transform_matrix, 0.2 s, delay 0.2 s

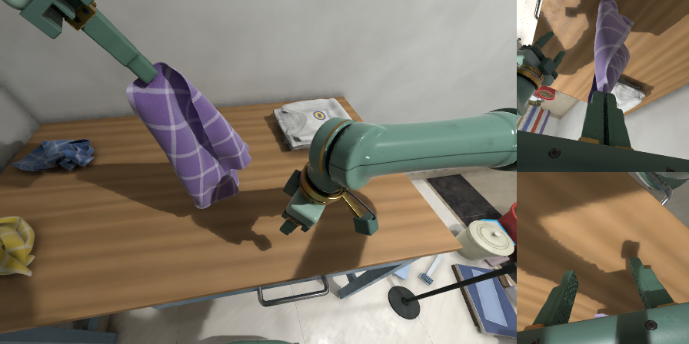R 386 -73 898, 11 17 -98, -84 54 0, 60. L 437 139 1171, 23 -41 -88, 87 50 0, 2. Base. Head 0 50. Camera 179 1 1284, 64 0 -77, 0 -100 0
right matrix: -0.525 -0.844 0.112 0.386 -0.826 0.537 0.172 -0.073 -0.205 -0.003 -0.979 0.898; gripper: 0.060
left matrix: -0.444 0.865 0.233 0.437 0.763 0.502 -0.407 0.139 -0.469 -0.003 -0.883 1.171; gripper: 0.002
base: 0.000 0.000 0.000
head: -0.001 0.874

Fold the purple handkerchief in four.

right matrix: -0.525 -0.844 0.114 0.386 -0.826 0.537 0.172 -0.073 -0.206 -0.004 -0.979 0.898
left matrix: -0.444 0.865 0.234 0.436 0.764 0.502 -0.406 0.139 -0.468 -0.002 -0.884 1.171; gripper: 0.000
base: -0.090 0.021 0.131
